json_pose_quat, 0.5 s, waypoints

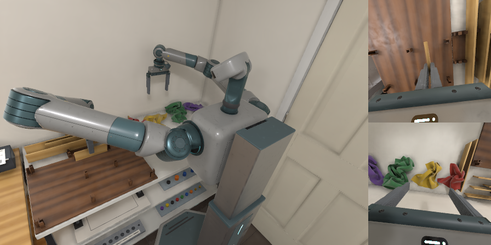R 718 -80 251, 0 0 -100, 0 100 0, 128. L 505 429 101, 1 0 -100, 100 0 1, 7. Base. Camera -352 576 855, 63 -55 -56, -59 -80 12
{"right": {"position": [0.718, -0.080, 0.251], "rotation": [0.001, 0.000, -1.000, 0.001], "gripper": 0.128}, "left": {"position": [0.505, 0.429, 0.101], "rotation": [0.004, 0.707, 0.707, 0.004], "gripper": 0.007}, "base": [0.000, 0.000, 0.000]}

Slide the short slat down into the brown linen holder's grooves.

{"right": {"rotation": [0.000, 0.000, -1.000, 0.001]}, "left": {"position": [0.432, 0.409, 0.091], "rotation": [0.002, 0.707, 0.707, 0.001], "gripper": 0.000}}
